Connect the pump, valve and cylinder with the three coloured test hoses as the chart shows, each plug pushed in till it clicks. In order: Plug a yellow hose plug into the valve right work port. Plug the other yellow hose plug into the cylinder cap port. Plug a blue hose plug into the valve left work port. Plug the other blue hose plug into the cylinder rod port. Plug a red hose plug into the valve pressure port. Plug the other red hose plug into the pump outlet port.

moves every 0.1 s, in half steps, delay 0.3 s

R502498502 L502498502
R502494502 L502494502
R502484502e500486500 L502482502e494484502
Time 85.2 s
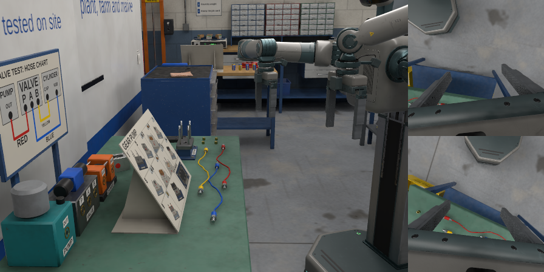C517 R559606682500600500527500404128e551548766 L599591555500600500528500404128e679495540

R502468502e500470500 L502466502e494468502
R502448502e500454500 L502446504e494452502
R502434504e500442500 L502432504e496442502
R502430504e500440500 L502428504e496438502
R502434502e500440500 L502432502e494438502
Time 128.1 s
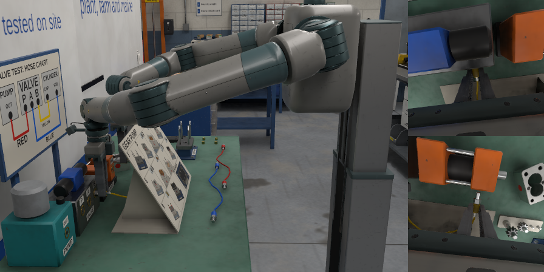C517 R424628603500600500505500600015e479545668 L416637553501600500505500600015e469551489

L508496502
L510496503
hold
hold
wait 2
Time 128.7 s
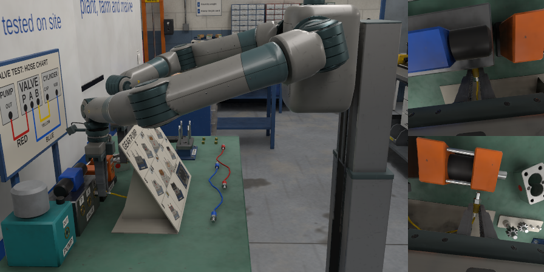C517 R424629603500600500505500600015e479545668 L416637553500600500505500600015e469551488

hold
L504496500500500500500
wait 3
L502498500
hold
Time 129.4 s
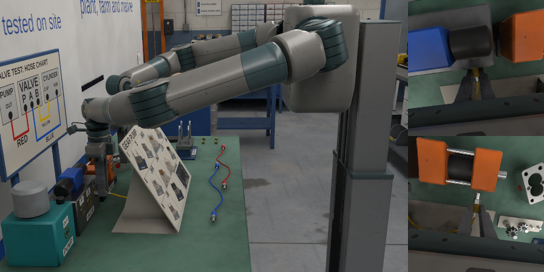C517 R424628603500600500505500600015e479545668 L416637553500600500505500600015e469551488

hold
hold
L504498500500500500525
hold
hold
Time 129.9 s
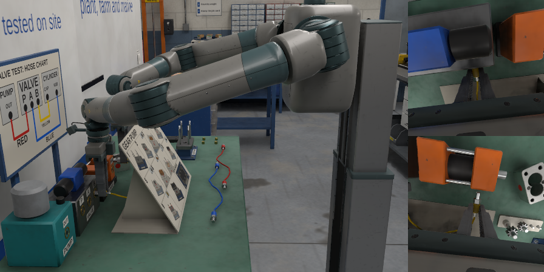C517 R424628603500600500505500600015e479545668 L416637553500600500505500600015e469551488

L502498498
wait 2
L504494500
L508486500
L510474501500502500500
L510458501
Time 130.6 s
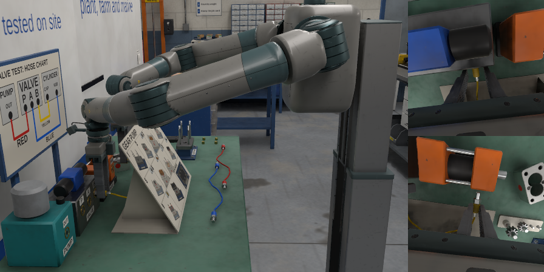C517 R424628604500600500505500600015e479545668 L416637553500600500505500600040e469551488

L508444498
L506430498
L506420498
L506416500
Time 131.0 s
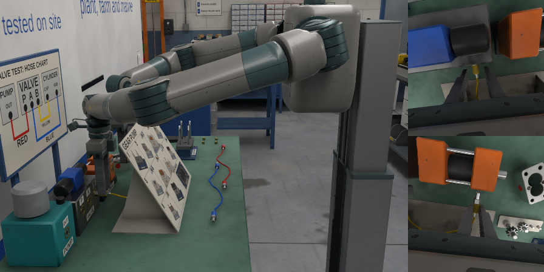C517 R424628604500600500505500600015e479545668 L417633553500600500505500600040e469550487

L506412498
L506412496
L506412496e494452494
L506412494
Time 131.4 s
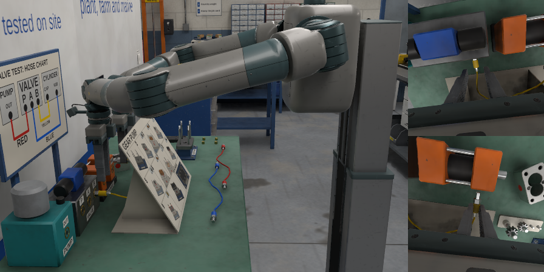C517 R424628604500600500505500600015e479545668 L418622553500600500506500600040e468544485

L506414492
L507414490
L507414488
L509412486
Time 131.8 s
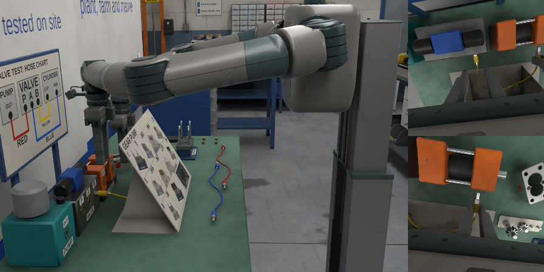C517 R424628604500600500505500600015e479545668 L418608553500600500506500600040e467537483

L509412484
L511412485
L509414484e501452490
L507420482
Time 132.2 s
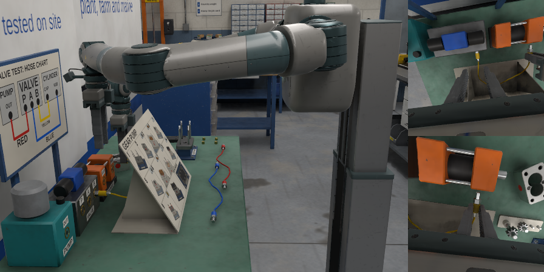C517 R424628604500600500505500600015e479545668 L419595551500600500506500600040e467530481

L507428484
L507444486
L506458492
L504474494
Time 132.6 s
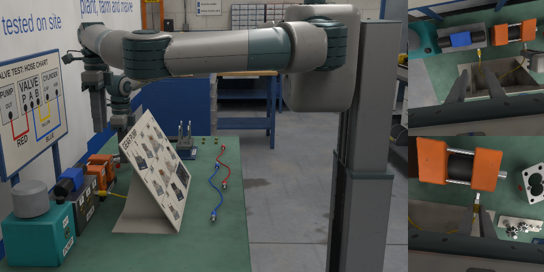C517 R424628603500600500505500600015e479545668 L420582548500600500505500600040e468523478

hold
hold
hold
hold
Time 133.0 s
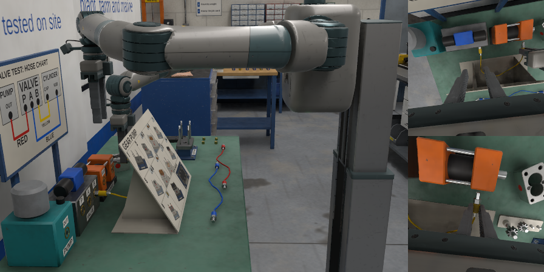C517 R424628603500600500505500600015e479545668 L420576547500600500506500600040e468519477

L510492497500496500500
L521486491500494500500
L535476484500488500500
L547468477500484500500
R502498498 L562460469500478500500
R502498496 L572458466500474500500
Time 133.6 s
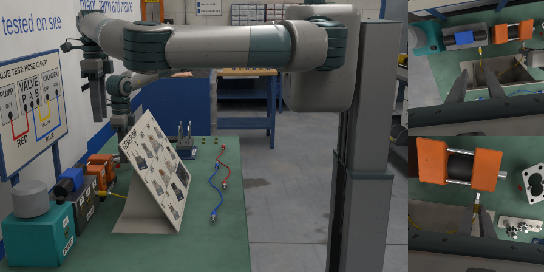C517 R424628603500600500505500600015e479545668 L421576547500600500505500600040e468518476

R502498496 L578460468500472498500e523480449
R502498496 L580466472500470498500
R502498496 L581476478500468498500
R502498494 L581486484500464498500
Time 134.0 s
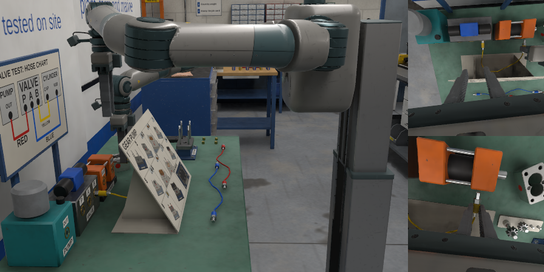C517 R424628603500600500505500600015e479545668 L429570542500600500494500600040e471516469

R503498488 L583494489500462498500
R503498482 L585500493500460498500
R501500474 L586506495500458498500
R500502470 L588510495500456498500
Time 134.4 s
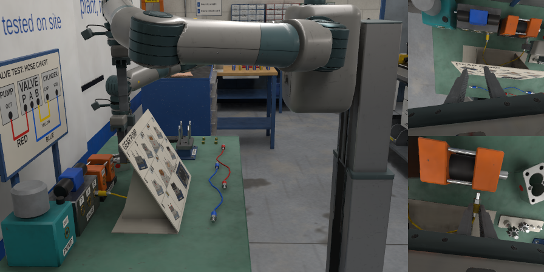C517 R424629603500600500505500600015e479545667 L441566539500600500477500597040e475513462

R500504464 L590516497500456498500e511500481
R500504460 L588518497500454500500
R500504456 L588520499500454500500
R498504456 L586522499500452498500
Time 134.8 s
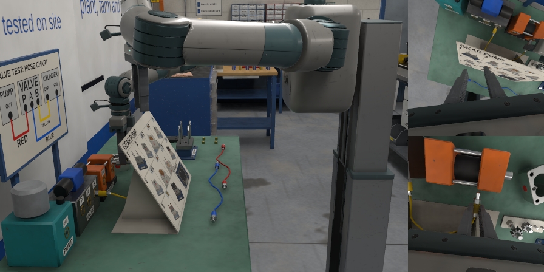C517 R424629599500600500505500600015e478546664 L454567538500600500456500590040e477514457

R498504456 L582526500500452498500
R498504458 L578528500500454498500
R500504462 L572530500500456498500
R500504468 L568532502500458498500
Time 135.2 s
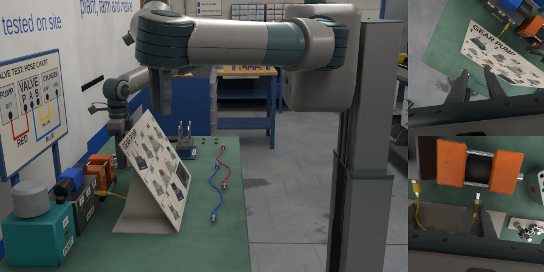C517 R424630593500600500505500600015e476546659 L467570537499600500435499576040e479513454

R502506472 L562536501500458498500
R501506476 L560542503500460498500
R501508478 L556552503500462500500
R499508480 L552560505500462500500e496532508
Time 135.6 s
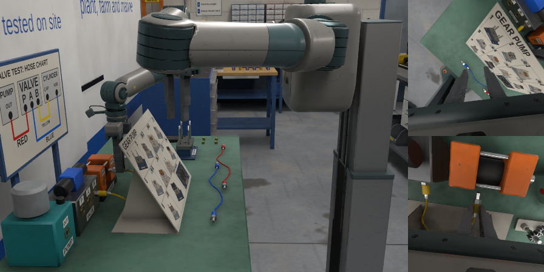C517 R423631586500600500505500600015e475547653 L478575537500600501419499558040e479515453

R501508480e497510476 L550568505500462500500
R501510482 L548574505500464500500
R501508484 L546580507500464498500
R501512486 L544588506500466498500
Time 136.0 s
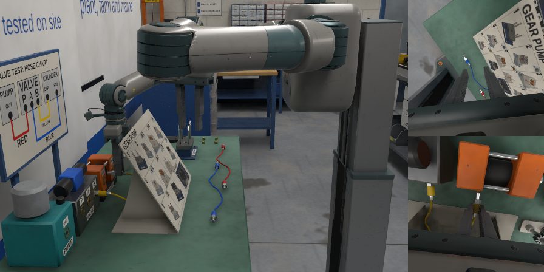C517 R423632583500600500505500600015e474548649 L486581537500600501409499542040e479519454

R501510488 L538586508500468500500
R501508490 L532578508500472500500
R500506492 L524564507500478500500
R500504496 L518548505500484500500
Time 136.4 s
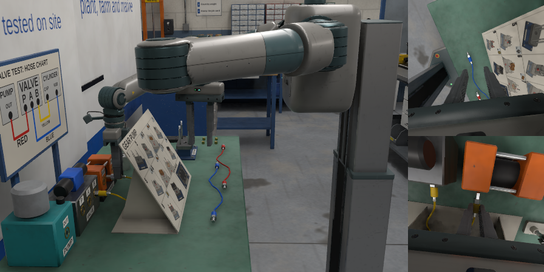C517 R423634580500600500505500600015e474549646 L494595538500600500402500521040e478527456

L512530503500490500500
R502500500
hold
hold
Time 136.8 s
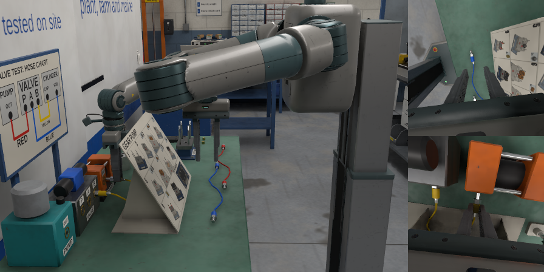C517 R423636578500600500505500600015e474550645 L497605539500600500400500509040e478536457

L502498502
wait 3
L502498502
R504496502 L502498504
hold
hold
L502498502
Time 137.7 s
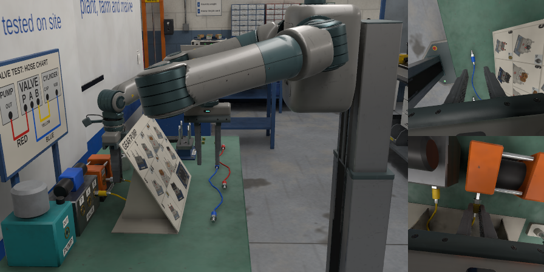C517 R423636578500600500505500600015e474551644 L498608539500600500400500505040e478538458

R502498502
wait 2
R502500502
R500502502
R498502502
hold
R498500500
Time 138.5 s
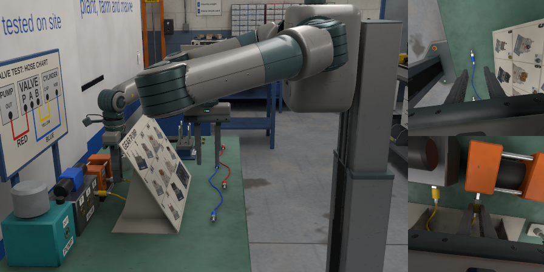C517 R423636578500600500505500600015e474551645 L498608539500600500400500505040e478538458

R498498500
R496498500
R496498502
R496498502
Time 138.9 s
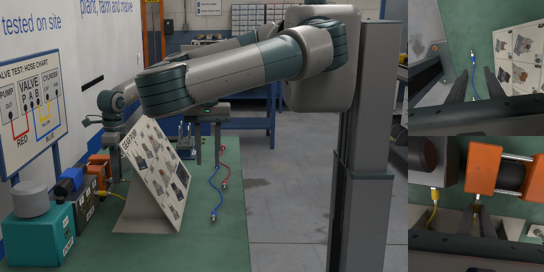C517 R422637578500600500505500600015e474551644 L498608539500600500400500505040e478538458

R496498502
R496498502
R496496502
R494498504
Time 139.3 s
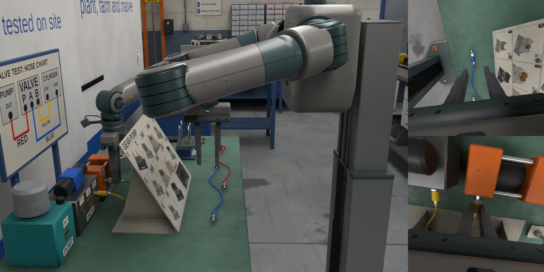C517 R421637578500600500505500600015e474551643 L498608539500600500400500505040e478538458

R494498504
R494498504
R494498504
hold
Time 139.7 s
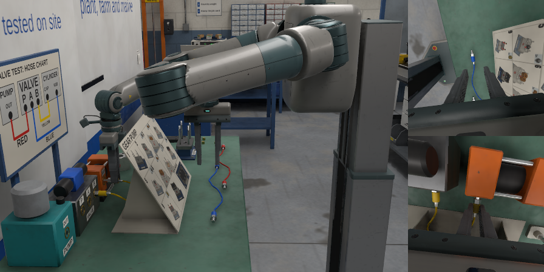C517 R421637578500600500505500600015e474551643 L498608539500600500400500505040e478538458

hold
hold
hold
R496498504
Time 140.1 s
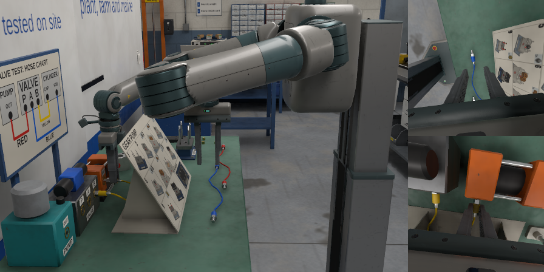C517 R420637578500600500505500600015e474551642 L498608539500600500400500505040e478538458

R496498504
R494498504
R494498504
R494498504
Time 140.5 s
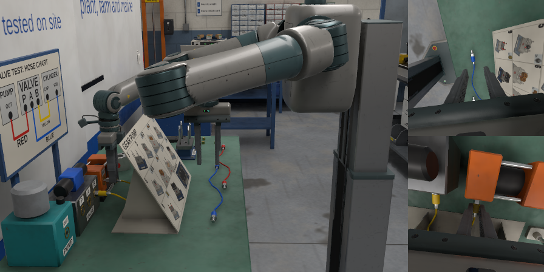C517 R419637578500600500505500600015e474551642 L498608539500600500400500505040e478538458

R492498504
R492498506
R490498505
R488498505
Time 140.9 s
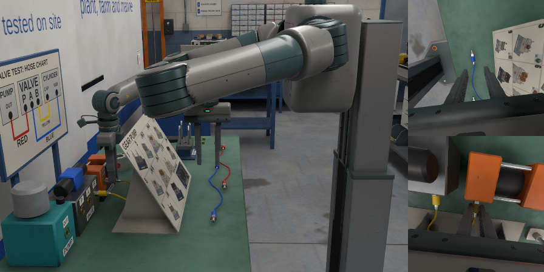C517 R419637578500600500505500600015e474551641 L498608539500600500400500505040e478538458

hold
R486498505
hold
R484498505
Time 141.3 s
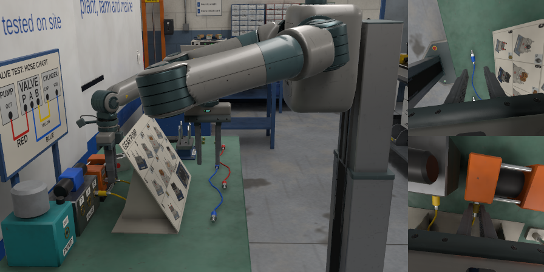C517 R418636578501600500505500600015e474551640 L498608539500600500400500505040e478538458

hold
R486498505
R488498505
R488498505
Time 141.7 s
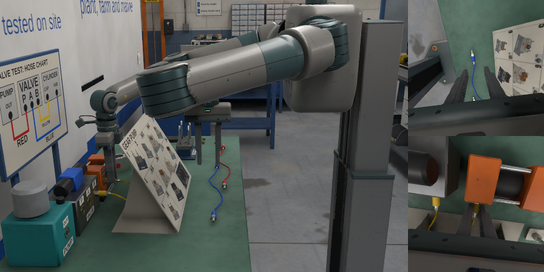C517 R418636578501600500505500600015e474551639 L498608539500600500400500505040e478538458

R486500505
R484500505
hold
R482500505
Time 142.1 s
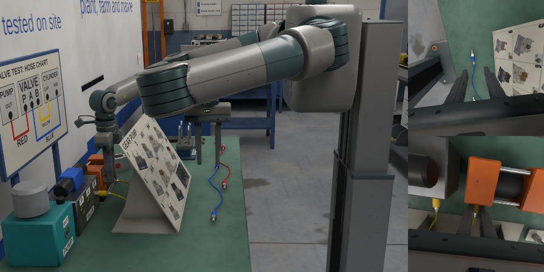C517 R417636578501600500505500600015e473551639 L498608539500600500400500505040e478538458

R480500505
hold
hold
hold
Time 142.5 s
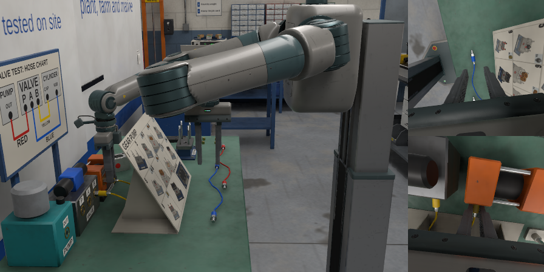C517 R417636578502600500505500600015e473551638 L499608539500600500400500505040e478538458

R486500505
R490498505
R496498506
R500498504
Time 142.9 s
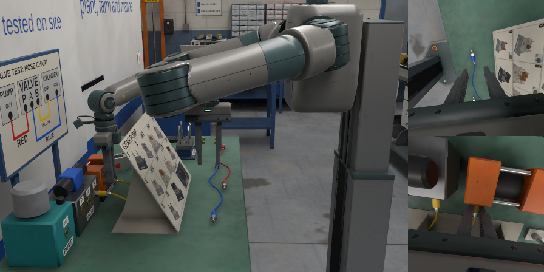C517 R417636578503600500505500600015e473551637 L499608539500600500400500505040e478538458

R502498504
R504498504
R506498504
R510498505
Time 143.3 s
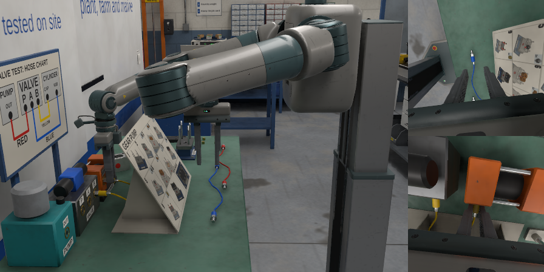C517 R417637578502600500505500600015e473551639 L498608539500600500400500505040e478538458

hold
hold
hold
hold
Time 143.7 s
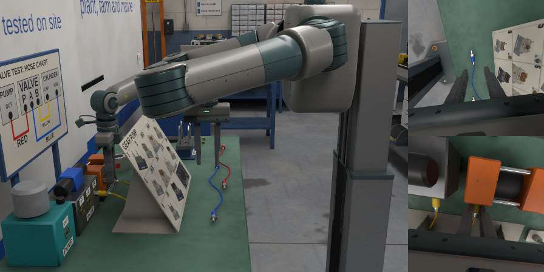C517 R417637578500600500505500600015e473551641 L498608539500600500400500505040e478538458

hold
R504496502500500500500
hold
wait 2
R504498502
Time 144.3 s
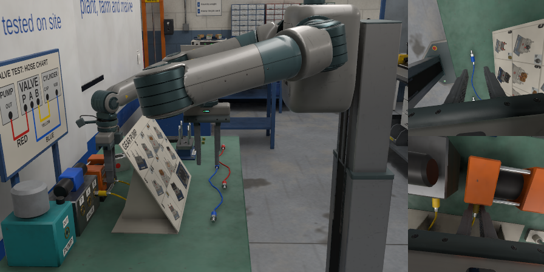C517 R417637578499600500505500600015e474551641 L498608539500600500400500505040e478538458

hold
hold
hold
R502498502
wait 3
R502498502500500500525
hold
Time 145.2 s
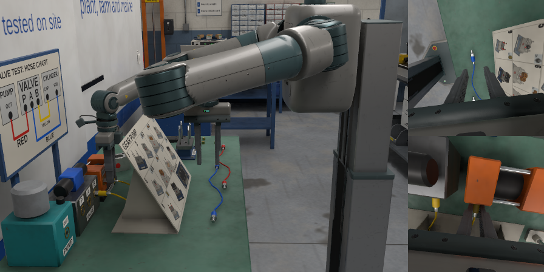C517 R417637578500600499505501600015e474551641 L498608539500600500400500505040e478538458

hold
hold
hold
hold
